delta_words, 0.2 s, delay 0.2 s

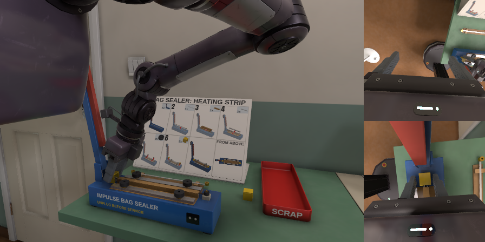R -187 259 591, -40 91 15, 36 0 93, 36. L -388 -5 804, 0 100 0, 94 0 -34, 110. Base. Camera 341, 0 18 98, 100 0 0

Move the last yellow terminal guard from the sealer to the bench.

R right 2 away 2 L tipaway 0 B500500500
